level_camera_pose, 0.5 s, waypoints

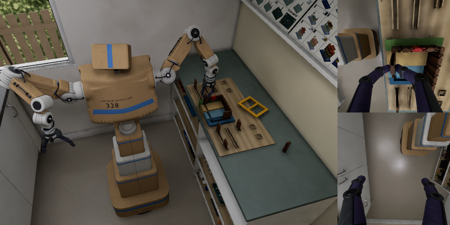R -595 1121 808, 0 100 0, 96 0 27, 126, tips 0 -74 146, 0 74 147. L 264 1238 1337, -3 100 -2, 96 3 26, 5, tips 0 9 145, 0 -13 146. Base. Camera 1390, 0 72 69, 100 1 0
R351780452500600500596500527126t500500500i500500500 L566810584497600498596503526005t500500500i500500500 B500500500

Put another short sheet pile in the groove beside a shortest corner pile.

L566813584497600498597503526000t500481489i500530483
